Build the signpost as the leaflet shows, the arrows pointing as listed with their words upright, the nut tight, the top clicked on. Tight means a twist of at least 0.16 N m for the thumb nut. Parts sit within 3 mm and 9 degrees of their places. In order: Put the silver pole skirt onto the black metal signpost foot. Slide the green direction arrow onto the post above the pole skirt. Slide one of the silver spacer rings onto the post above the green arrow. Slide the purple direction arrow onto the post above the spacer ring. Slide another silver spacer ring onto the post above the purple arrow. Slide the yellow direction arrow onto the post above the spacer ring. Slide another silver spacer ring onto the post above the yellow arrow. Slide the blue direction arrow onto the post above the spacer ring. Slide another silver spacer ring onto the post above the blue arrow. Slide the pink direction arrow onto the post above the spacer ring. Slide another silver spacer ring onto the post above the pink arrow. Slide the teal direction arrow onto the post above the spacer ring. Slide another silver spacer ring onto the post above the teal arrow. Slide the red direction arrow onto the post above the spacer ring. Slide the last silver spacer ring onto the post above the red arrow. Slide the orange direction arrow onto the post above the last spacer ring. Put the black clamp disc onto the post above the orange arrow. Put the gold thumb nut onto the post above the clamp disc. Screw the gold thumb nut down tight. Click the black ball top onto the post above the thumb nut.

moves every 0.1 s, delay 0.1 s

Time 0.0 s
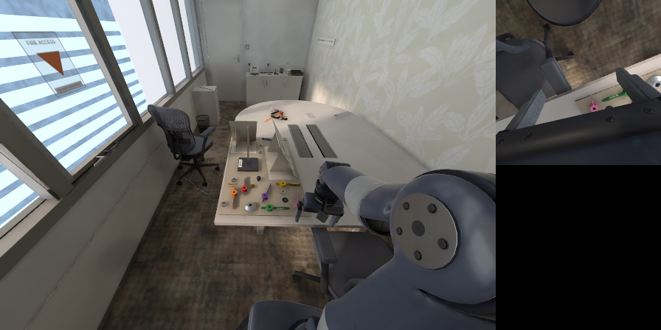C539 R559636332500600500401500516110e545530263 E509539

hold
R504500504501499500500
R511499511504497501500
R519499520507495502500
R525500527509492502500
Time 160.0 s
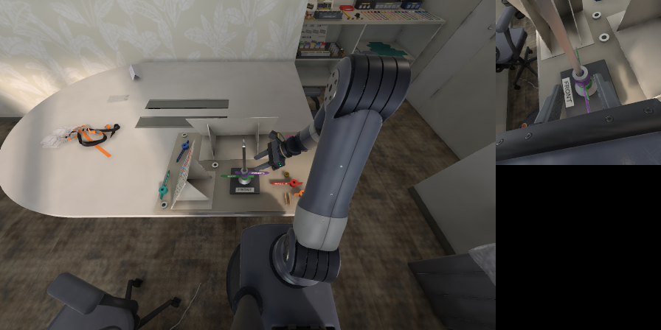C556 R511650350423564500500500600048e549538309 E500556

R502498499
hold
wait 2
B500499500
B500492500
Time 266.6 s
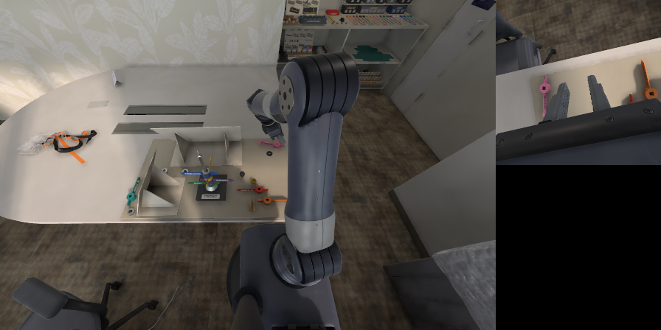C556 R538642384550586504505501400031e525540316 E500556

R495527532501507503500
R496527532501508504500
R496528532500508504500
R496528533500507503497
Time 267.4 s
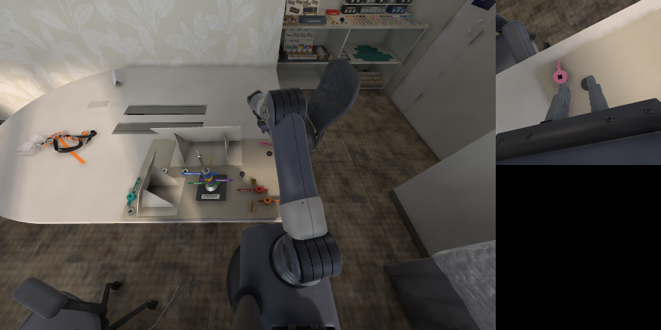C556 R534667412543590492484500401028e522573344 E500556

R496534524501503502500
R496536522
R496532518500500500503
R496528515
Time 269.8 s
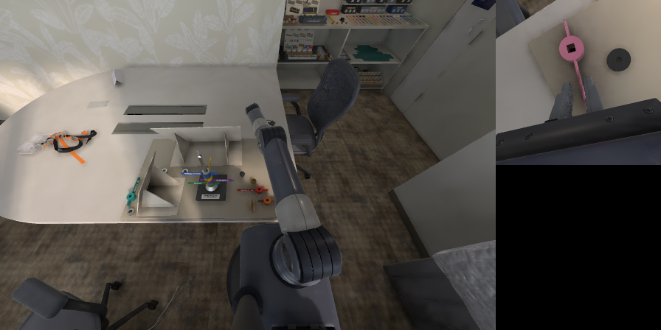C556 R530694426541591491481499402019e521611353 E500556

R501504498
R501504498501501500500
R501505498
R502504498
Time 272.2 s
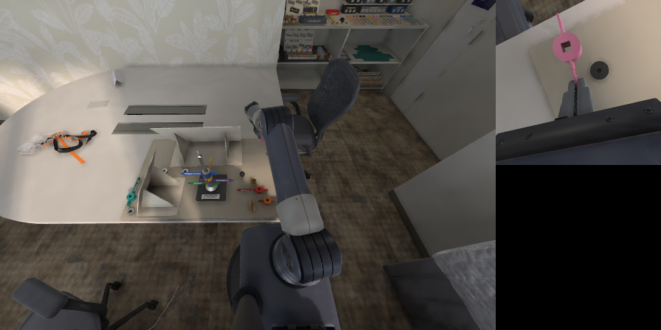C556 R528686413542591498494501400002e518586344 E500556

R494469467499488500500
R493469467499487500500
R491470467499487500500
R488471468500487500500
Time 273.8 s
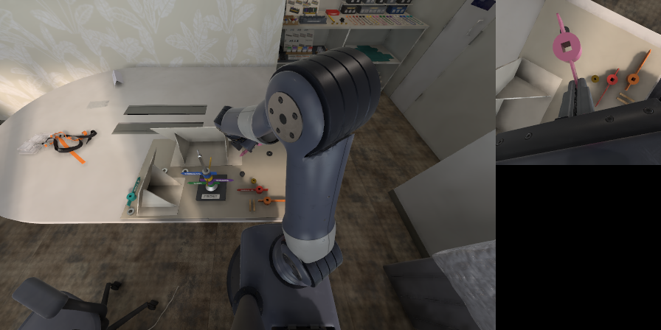C556 R500634363528590532575500434002e520528290 E500556

R481476474499484501500
R481476474500484501500
R481476475500484500500
R480477476500485500500
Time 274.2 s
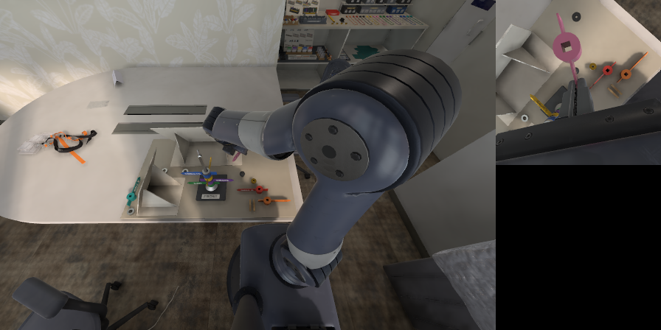C556 R491623352519591538589500455002e526524277 E500556

R478480476500485500500
R475483477500484500500
R470486479499483500500
R467490482499484500500
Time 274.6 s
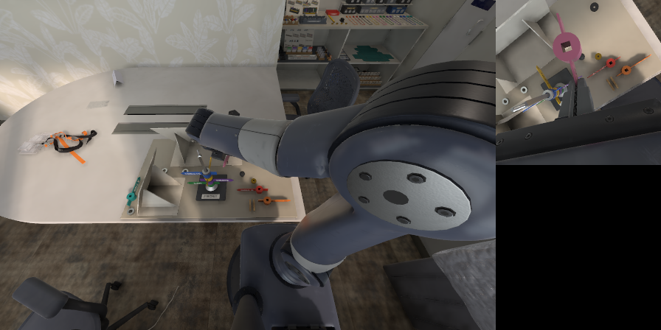C556 R479616342510591541597500477002e531523270 E500556

R467495485500487501500
R469499488500489501500
R474501491500491501500
R479502493500493500500
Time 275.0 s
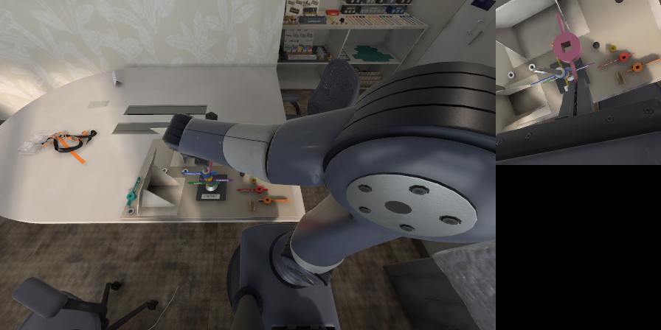C556 R466615336502591542600500495002e528523270 E500556

R486501495500495500500
R491500497
R496500499500499501500
hold
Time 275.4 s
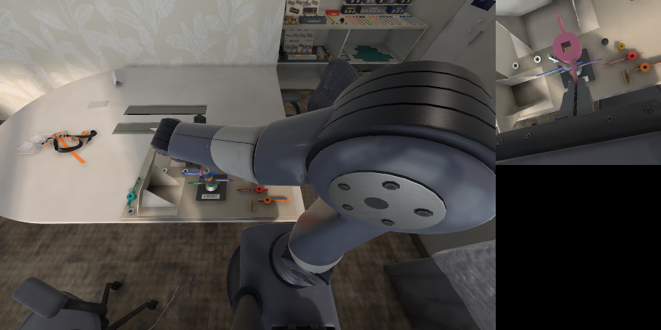C556 R461615335500591542600500499002e525523271 E500556

hold
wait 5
R498499501
R494499502
R489500502
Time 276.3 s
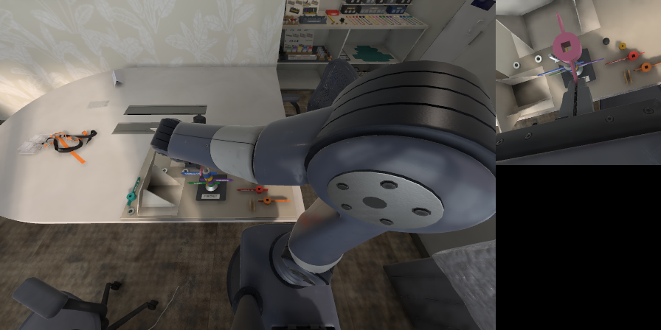C556 R460615335500591542600500499002e524523272 E500556

R486500503500499500500
R484500503
R486501503
R491503502
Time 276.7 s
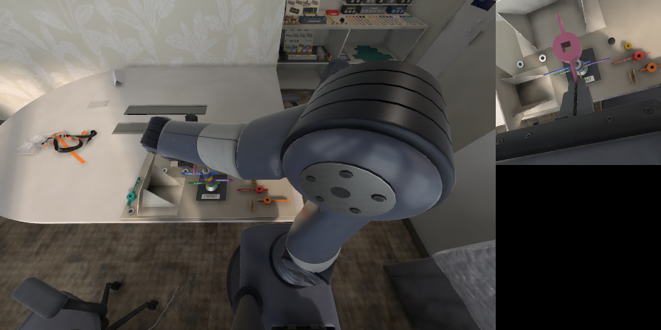C556 R454616336500591542600500500002e519525274 E500556

R496505501
hold
hold
hold
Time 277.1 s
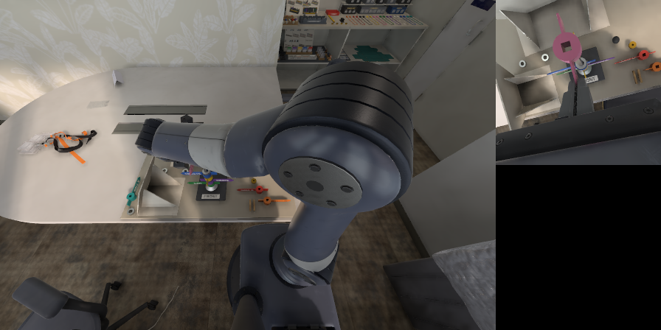C556 R452617337500591542600500500002e517525275 E500556

R502501500
R501503500
R501505500
R501505500
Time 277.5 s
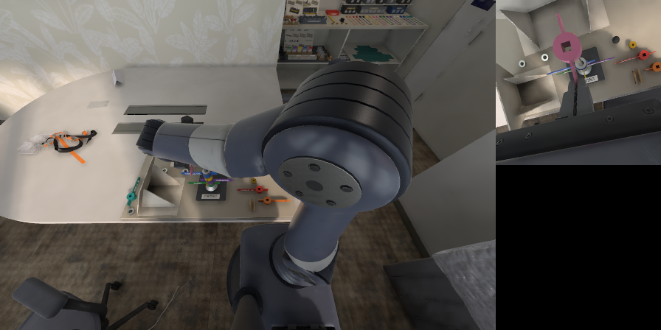C556 R452618337500591542600500500002e517525276 E500556

R501505500
R502505500
R502505499
R502505499
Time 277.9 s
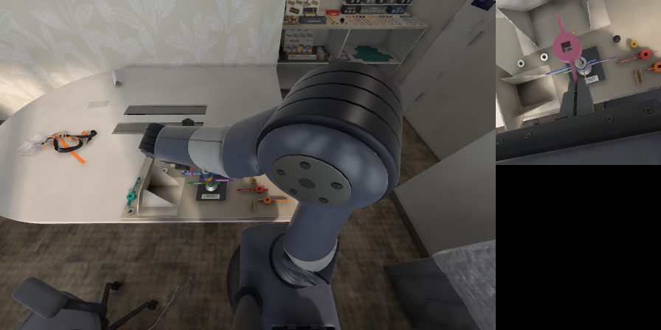C556 R452621337500591542600500500002e516526276 E500556

R501505500
R501505500
R501505500
hold
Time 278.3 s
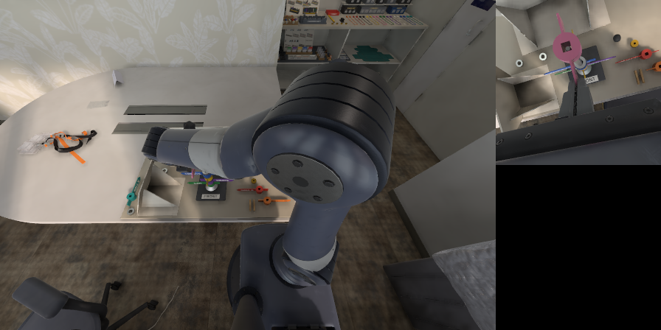C556 R452623337500591542600500500002e515526277 E500556

hold
hold
R502500499
R502501499
R502502499
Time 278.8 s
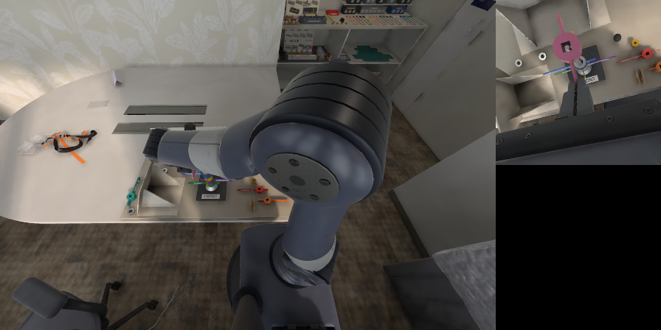C556 R452624336500591542600500500002e515526277 E500556

R502504499
R501505499
R501505500
R501505500
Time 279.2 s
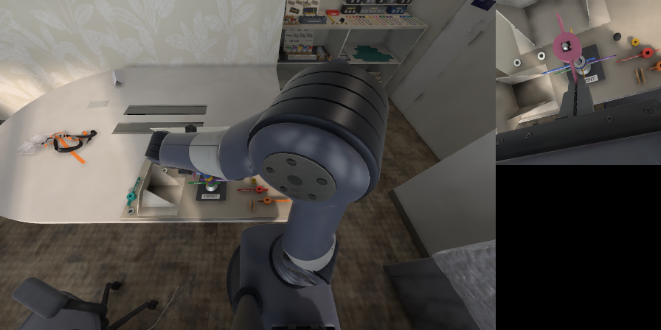C556 R452626336500591542600500500002e514526277 E500556

R502505500
R502505500
R501505500
R501505500
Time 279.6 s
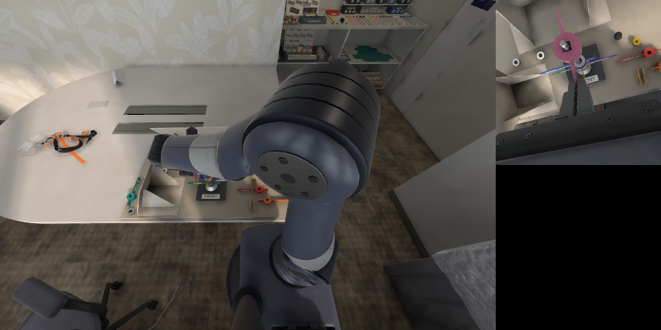C556 R452629336499591542600500501002e513527278 E500556

R501505500
R502504500
R502504499
R502505499
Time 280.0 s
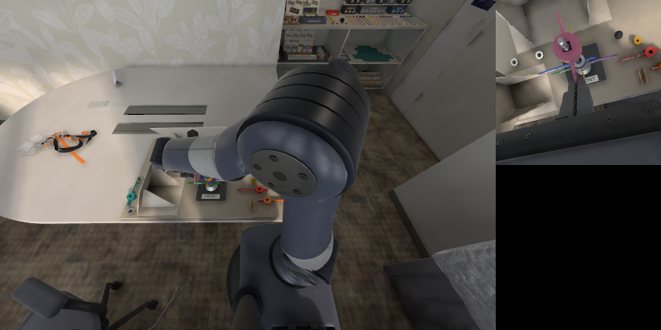C556 R452631336499591542600500501002e512527278 E500556

R501506500
R501505500
R501505500
R501505500
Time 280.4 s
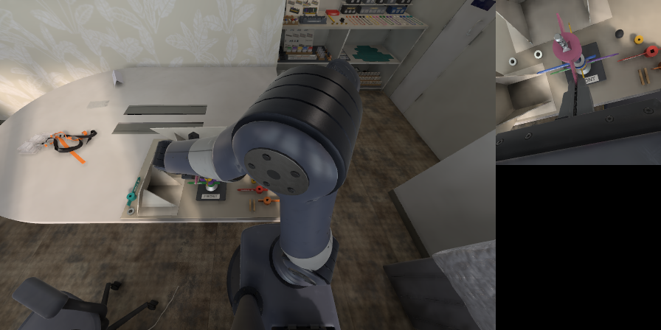C556 R452633336500591542600500501002e510528279 E500556

R501505500
R501505500
R501505500
R501505500
